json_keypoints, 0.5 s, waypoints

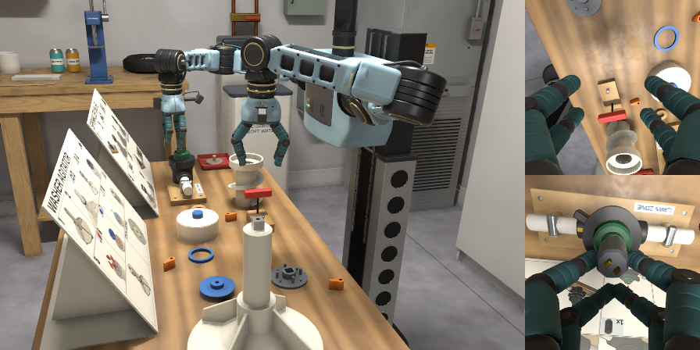R 515 -117 155, 0 0 -100, -10 99 0, 21, tips 19 -18 130, 19 19 130, -19 7 129, -19 -3 129. L 371 300 229, 0 -1 -100, 97 -25 0, 59, tips 19 38 131, 19 -38 131, -19 -38 131, -19 38 131. Base. Camera 636 1230 568, -26 -89 -37, -96 27 2
{"right": {"points": [514.7, -116.4, 274.5, 517.0, -136.8, 154.6, 512.9, -96.3, 154.5], "thumb": [19.0, -18.3, 130.2], "index": [18.6, 18.6, 130.2], "middle": [-18.6, 6.7, 129.2], "ring": [-18.6, -2.8, 129.2]}, "left": {"points": [370.9, 301.0, 348.7, 408.9, 290.3, 228.7, 332.3, 310.4, 228.8], "thumb": [18.6, 37.6, 131.0], "index": [18.6, -37.8, 131.3], "middle": [-18.6, -37.7, 131.3], "ring": [-18.6, 37.5, 131.2]}, "base": [0.0, 0.0, 0.000]}

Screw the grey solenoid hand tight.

{"right": {"points": [512.9, -121.6, 274.9, 510.9, -134.7, 154.9, 515.2, -109.2, 154.9], "thumb": [19.1, 6.7, 118.8], "index": [17.6, -18.4, 108.2], "middle": [-18.6, -26.0, 105.3], "ring": [-18.6, 29.1, 104.2]}, "left": {"points": [370.4, 300.7, 349.0, 408.7, 290.0, 228.9, 331.7, 310.1, 229.0], "thumb": [18.5, 37.5, 131.0], "index": [18.6, -37.5, 131.3], "middle": [-18.6, -37.5, 131.3], "ring": [-18.6, 37.3, 131.2]}, "base": [0.0, 0.1, 0.000]}
